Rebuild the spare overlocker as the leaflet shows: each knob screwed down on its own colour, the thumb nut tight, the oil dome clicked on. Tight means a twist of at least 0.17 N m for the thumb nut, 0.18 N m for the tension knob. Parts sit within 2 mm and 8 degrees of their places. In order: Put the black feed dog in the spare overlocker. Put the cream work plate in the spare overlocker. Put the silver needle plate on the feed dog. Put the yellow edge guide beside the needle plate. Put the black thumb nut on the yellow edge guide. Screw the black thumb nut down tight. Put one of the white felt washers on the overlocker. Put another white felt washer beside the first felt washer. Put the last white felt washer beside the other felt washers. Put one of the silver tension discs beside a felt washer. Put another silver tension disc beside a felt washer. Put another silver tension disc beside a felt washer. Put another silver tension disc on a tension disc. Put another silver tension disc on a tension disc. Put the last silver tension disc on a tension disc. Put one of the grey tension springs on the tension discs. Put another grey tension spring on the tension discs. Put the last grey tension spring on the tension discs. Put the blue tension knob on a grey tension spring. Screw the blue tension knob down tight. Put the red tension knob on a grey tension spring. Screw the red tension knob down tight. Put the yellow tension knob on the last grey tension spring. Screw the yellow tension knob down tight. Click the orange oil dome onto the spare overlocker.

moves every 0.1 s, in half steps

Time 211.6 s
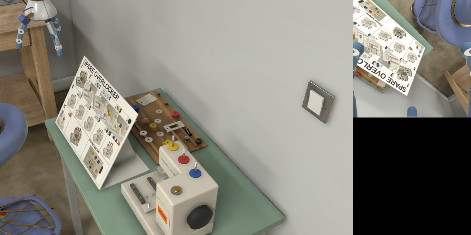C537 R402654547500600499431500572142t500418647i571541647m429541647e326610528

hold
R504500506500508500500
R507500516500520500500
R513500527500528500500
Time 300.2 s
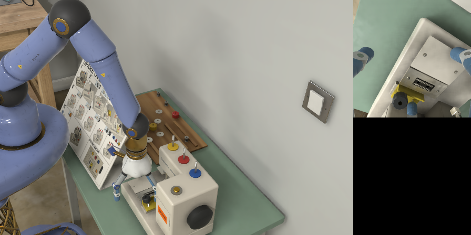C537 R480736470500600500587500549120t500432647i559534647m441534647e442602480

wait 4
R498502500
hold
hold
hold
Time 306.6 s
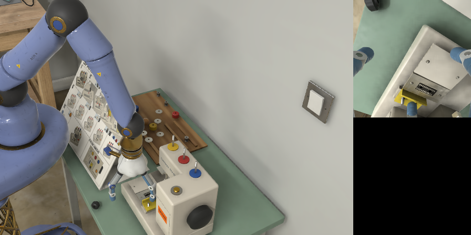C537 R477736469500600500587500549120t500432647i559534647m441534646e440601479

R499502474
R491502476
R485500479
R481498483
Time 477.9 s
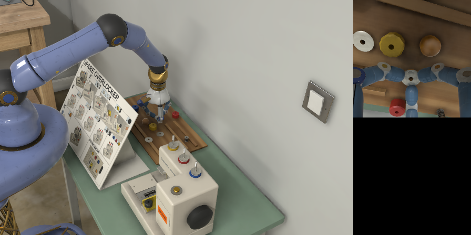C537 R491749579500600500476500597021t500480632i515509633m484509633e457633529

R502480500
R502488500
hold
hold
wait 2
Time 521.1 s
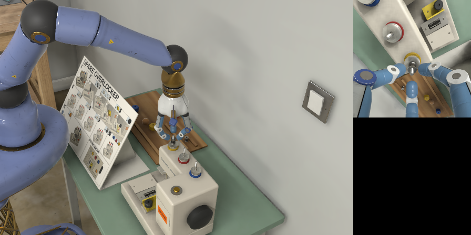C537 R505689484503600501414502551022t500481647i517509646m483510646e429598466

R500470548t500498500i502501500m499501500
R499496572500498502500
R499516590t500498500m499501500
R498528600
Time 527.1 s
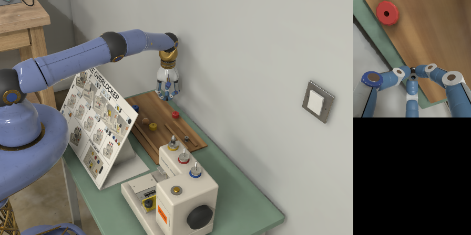C537 R500743607500600499412501547010t500489647i512507646m489507646e455655545

hold
hold
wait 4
R503482466
R509464432
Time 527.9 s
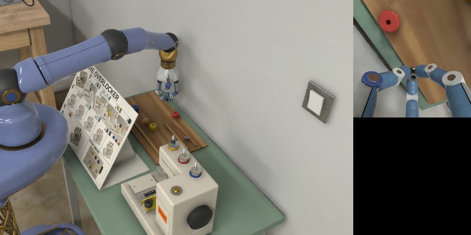C537 R501741602500600499412501547009t500489647i512507646m489507646e456651542

R511454412e527422421
R511454408500502502500e521430419
R512452408m507498496e511434422
R510450404e503434424
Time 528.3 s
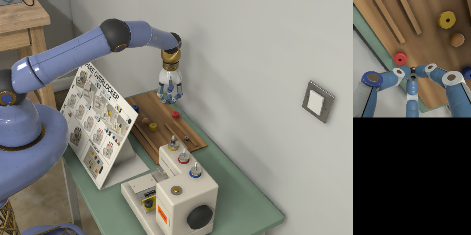C537 R503731582500600500412500548009t500489647i512507646m489507646e460635525

R506450406e497438426
R508450408e493444430
R510454406e489450432
R510454402498502502500i493496496m506496497e485454431
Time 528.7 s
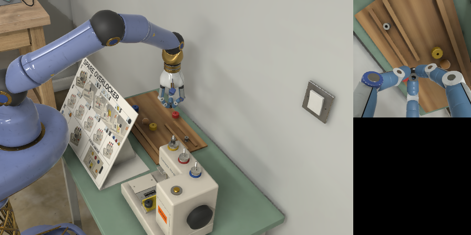C537 R504720561500600500412500548009t500489647i512507646m489508646e458621508

R510452400e481456431
R510450398e475456431
R508452398e470460435
R508454400e470466439
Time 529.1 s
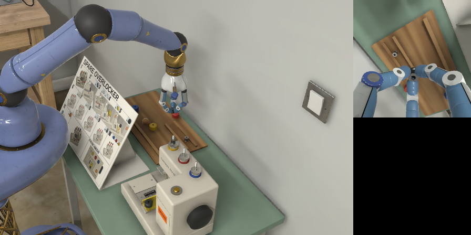C537 R506710539500600499413501549009t500489647i512507646m489507646e452612493

R508454402e468470443
R510454406e468472451
R514452408498502500500e470478455
R516452409
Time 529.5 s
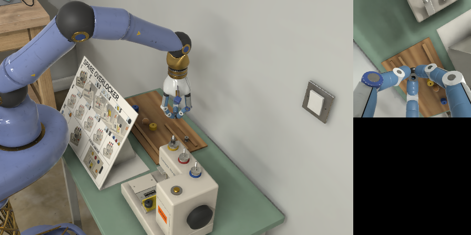C537 R508699518501600499413501549009t500489647i512507646m489507646e445605482

R516452407
R514452406
R512454404
R514458402
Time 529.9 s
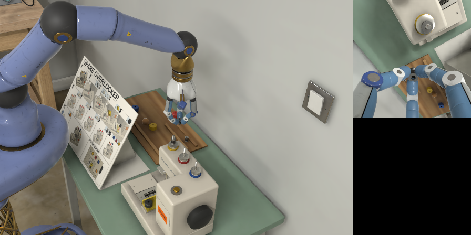C537 R511689497500600499413501549009t500489647i512507646m489507646e438602473

R514462402
R512466404498502502500
R512476404
R511490410
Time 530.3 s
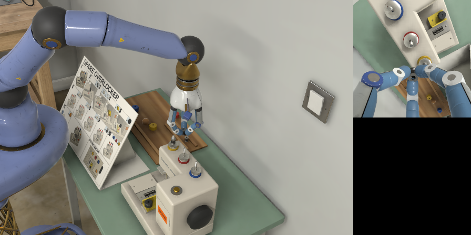C537 R513683476500600499413500550009t500489647i512507646m489507646e435602466

R510512436
R505528466
R502522488t500505497i493497496m506497497
R500508496
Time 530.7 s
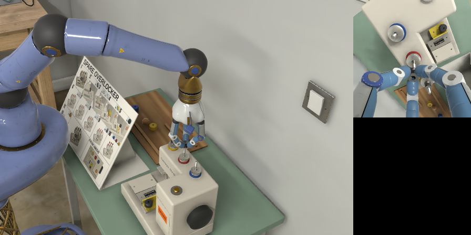C537 R514687469499600498413500550009t500489646i512507646m489507646e436605463

hold
hold
R498502502
R498504502502500498500
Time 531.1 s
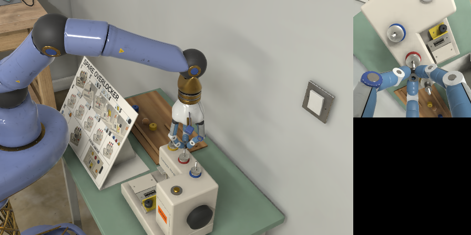C537 R514687469500600498413501550009t500489646i512507646m489507646e436605463

hold
hold
hold
R500506500
R498514500
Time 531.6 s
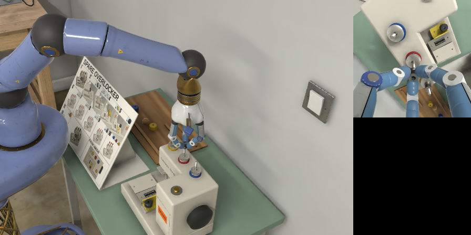C537 R514688469500600499413501550009t500489646i512507646m489507646e436605462

R498520502
R500522502
R500524500
R498524500
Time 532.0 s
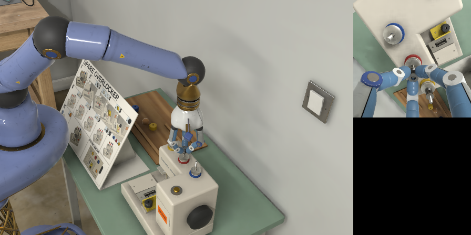C537 R514693469500600499413501550009t500489646i512507646m489507646e437606461

R498516500
R500508500t500503498i495498498m504497498
R500504500t500501499i498499499m501499499
Rt500499500i501500500m500501500
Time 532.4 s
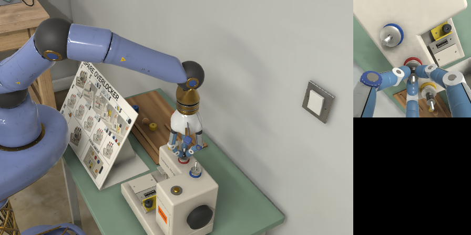C537 R514695469500600499413501550010t500488646i512507646m488507646e437607461

Rt500499500i501501500m499501500
Rt500498500i502501500m499501500
Rt500498500i502501500m498501500
Rt500496500i503502500m497502500
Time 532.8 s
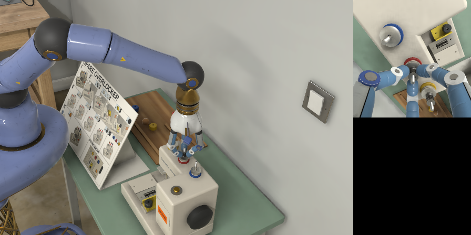C537 R514695469500600499413501550014t500486646i514508646m487509646e437607461

Rt500495500m497501500
hold
hold
hold
hold
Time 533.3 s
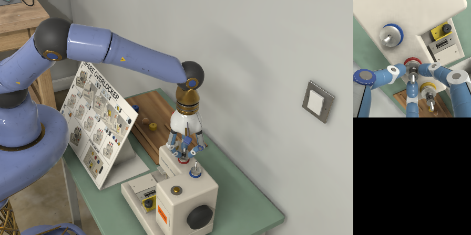C537 R514695469500600499413501550022t500481646i516510646m484510646e437607461

R500472500
R502446504500502500500m499500500
R505450520502512502500
R510472540502524502500t500498500i501501500m499501500e509498516
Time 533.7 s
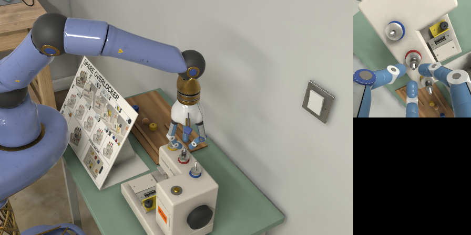C537 R514687471500600500415500553022t500481646i516510646m483510646e436604463

R517498567502530500500
R519520587504532498500
R516538593504532500500
R513550589504530500500
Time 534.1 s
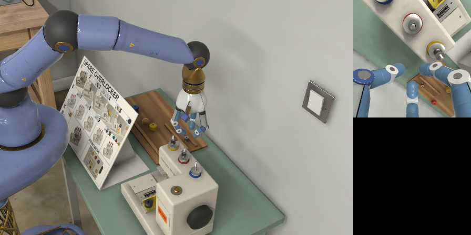C537 R518691488500600502431499572025t500479646i517511646m483510646e442606470

R509554586502528498500
R503558586502528498500
R503558584504528498500
R503558582504526498500
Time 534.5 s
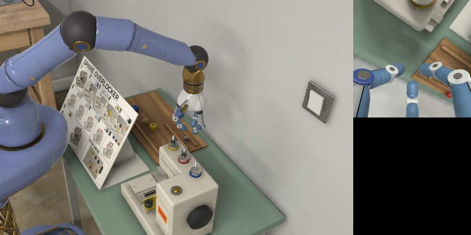C537 R519703508501600503448498585025t500479646i517511646m483510646e449610479

R501558580502526496500
R499560578502526496500
R499562582502526498500
R499564586502526498500
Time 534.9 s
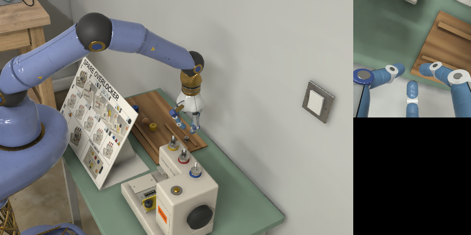C537 R520717525503600504466497594025t500479646i517511646m483510646e455615489

R501564584502528496500
R501564576502528496500
R499570570504528496500
R500572564504528496500
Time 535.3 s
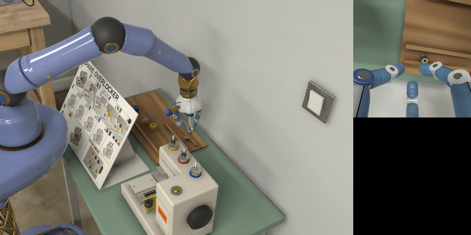C537 R520732543506600505487496599025t500479646i517511646m483510646e461624502

R500570548502524496500
R501562530500518496500
R499538514
hold
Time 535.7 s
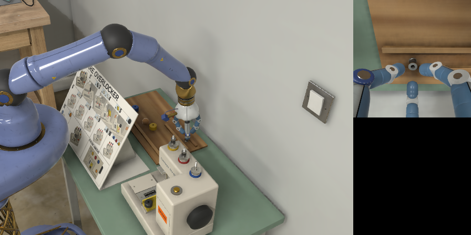C537 R520745551508600505500495600025t500479646i517511646m483510646e463632511

hold
hold
R498510498
R494522498e506512494
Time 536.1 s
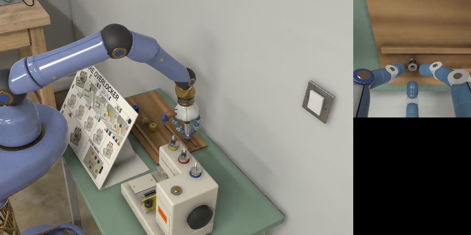C537 R520746551508600505500495600025t500479646i517511646m483510646e463632511

R496522500
R500514500
R500506500
hold
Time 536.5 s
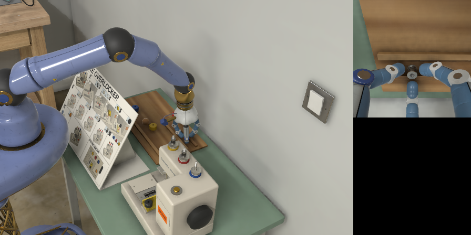C537 R520749550508600505500495600025t500479646i517511646m483510646e464635510

hold
R500500500t500502500i499499500m502499500
Rt500504500i497498500m503497500
Rm503497500
Rt500504500i497498500m504498500
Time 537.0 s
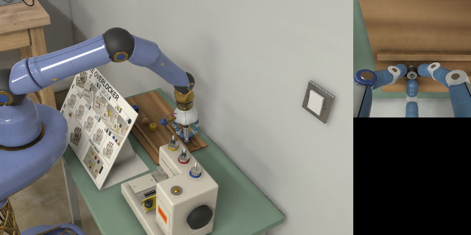C537 R520750550508600505500495600018t500483646i515509646m485508646e464635510

Rt500504500i497498500m504498500
Rt500504500i497498500m504498500
Rt500504500i497498500m504498500
Rt500504500i496498500
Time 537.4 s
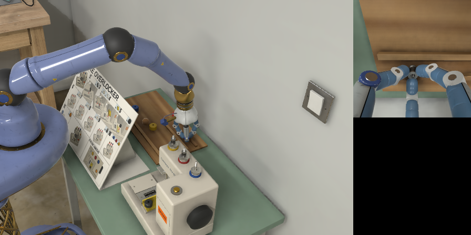C537 R520749550509600505500495600012t500487647i513508647m488507647e464635510

Rt500502499i497498498m503498498
Rt500504497i493496495m507496495
Ri494496496
Rm506497497
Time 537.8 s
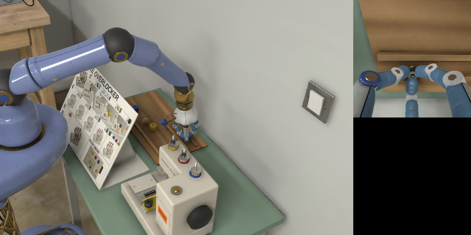C537 R519750550508600505500495600010t500487646i512507646m489506645e464635510

R500498500
R498492498
R498484498
R500478500
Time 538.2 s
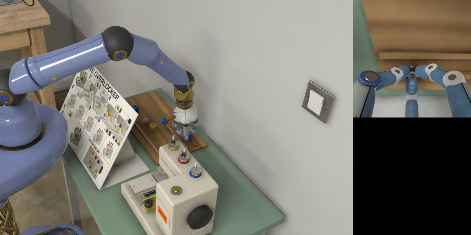C537 R519747550508600505500495600010t500487646i512507646m489506646e464633510

R500474500
R498476500
R498480500
R500488500
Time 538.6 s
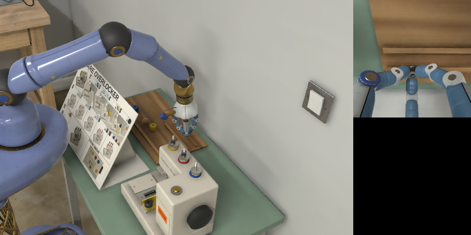C537 R519743550509600505500495600010t500487646i512507646m489506646e463630509

hold
hold
hold
R499480474
R498460444500500502500
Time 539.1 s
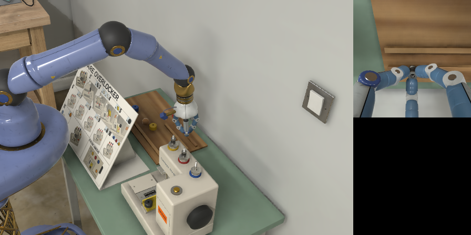C537 R519741548508600505500495600010t500487646i512507646m489506646e462628508

R501446424
R505444418498500504500
R509444416
R511442416
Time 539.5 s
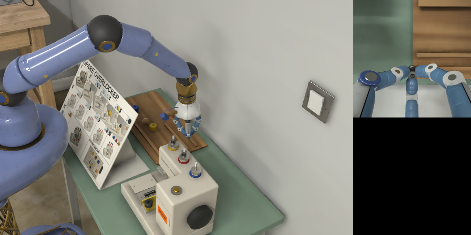C537 R520729531507600504500496600010t500487646i512507646m489506646e458619496

R507438418498500504500
R503438418m506499497
R503440416
R503442414498500504500
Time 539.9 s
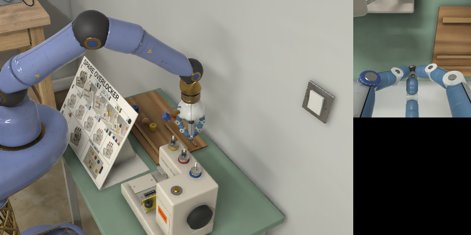C537 R521715512506600503500497600010t500487646i512507646m490506646e452612485

R503442416
R503442418
R503442416498500504500
R505444414
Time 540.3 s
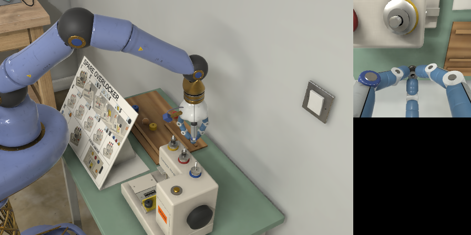C537 R521702493503600502500498600010t500487646i512507646m490506645e446607477

R503444414498500504500
R501438412
R499440414498500502500
R497446414498500504500i494496497m505498499
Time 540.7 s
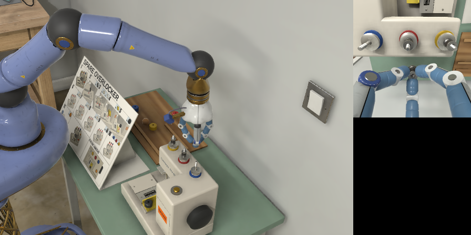C537 R521689474502600501500499600010t500487646i512507646m490506645e442605471

R497458416498500504500
R499470420
R500498444498500502500
R503522468
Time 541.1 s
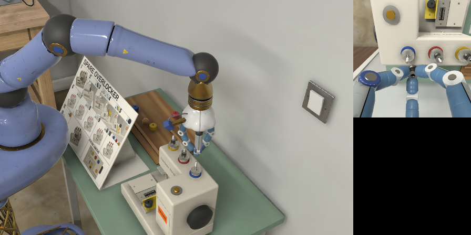C537 R520683458500600501500499600010t500487646i512507646m490506647e441607466

R503520486498502502500
R500508496
Ri493497497m505497497
hold
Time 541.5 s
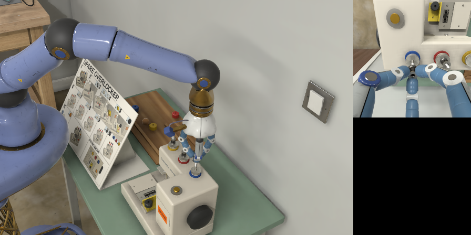C537 R521686456499600500501500600010t500487646i512507646m490506647e442608465

hold
hold
R500498500
hold
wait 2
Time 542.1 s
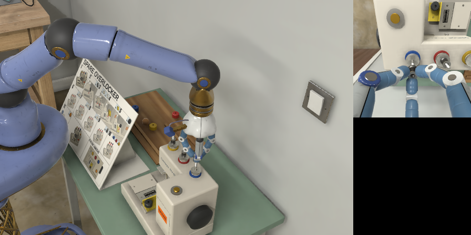C537 R521686456499600500501500600010t500487646i512507646m489506646e442608465

R502500502
R502504502
R502510502
R502514500e500508490
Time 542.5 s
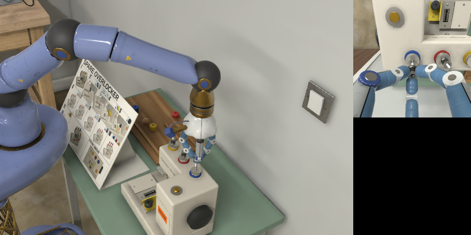C537 R521687456499600500501500600010t500487646i512507646m489506646e443609465

R500520500e500508488
R498524498502500498500e500504494
R500524500e502506496
R502522500e506508496
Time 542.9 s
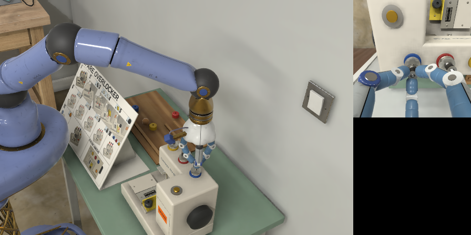C537 R521693456500600501501499600010t500487646i512507646m489506646e443610463

R500516500
R498508500t500502499i495496497m505499498
Rt500501500i498499499m502500499
Rt500499500i500501500m499500500
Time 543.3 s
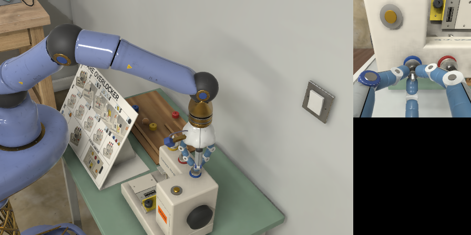C537 R521694456500600501501499600011t500487646i512507646m489506646e443611463

Rt500499500i501501500m499501500
Rt500498500i502501500m498501500
Rt500497500i502501500m498501500
Ri503502500m497502500
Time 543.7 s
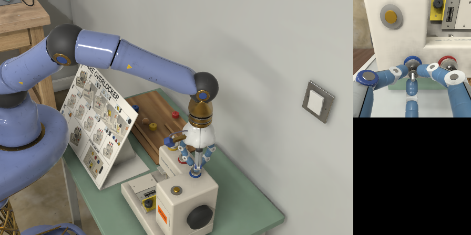C537 R521694456500600501501499600016t500484646i514509646m487507646e443611463

Rt500497500i502501500m496502500
Rm497502500
Rt500498500i501500500
hold
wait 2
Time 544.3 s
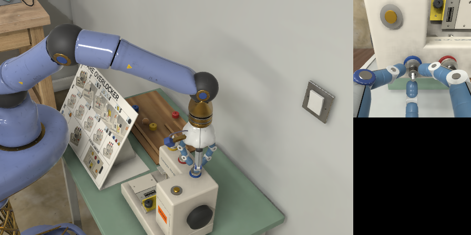C537 R521694456500600501501499600022t500481646i516510646m484509646e443611463

R502474502
R500448506500498500500t500496500i503502500m497502500
R493448532500494502500t500491500i508504500m492505500
R486462559500492502500
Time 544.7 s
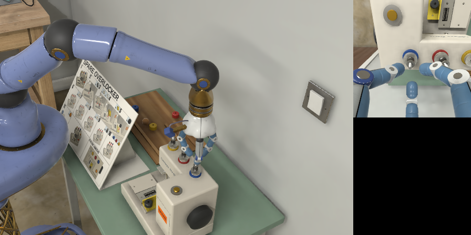C537 R521686459500600501498499600029t500477646i519511646m481511646e442608465

R479480581500492500500
R472498595500490500500
R468510603500490500500
R468516605500492502500
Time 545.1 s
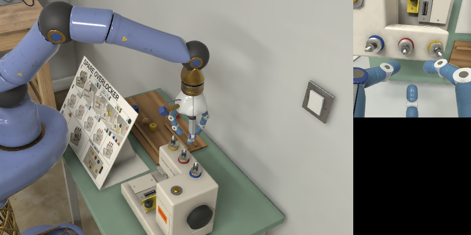C537 R515685479500600500491500600040t500472646i524514646m476514646e437601473

R468522601500494502500
R470526597502494500500
R468528591502494500500
R465532589500494500500e501496524
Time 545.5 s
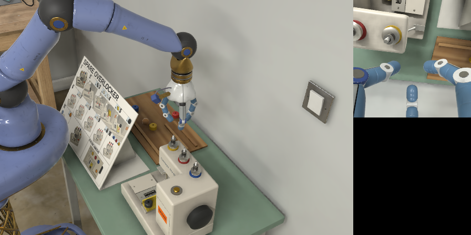C537 R509690501500600500487500599040t500472646i524514646m476514646e436598481

R465534591500496500500
R462536593502496500500
R458536592502496500500
R458536590500496500500
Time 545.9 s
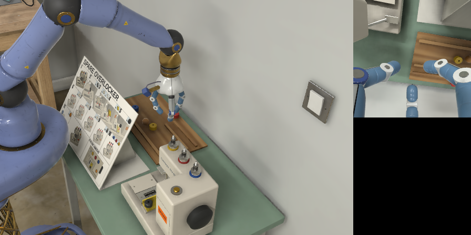C537 R501699521500600500484500599040t500472646i524514646m476514646e437597488

R461538587500494500500
R463540585
R463538587502496500500
R461538589502496502500
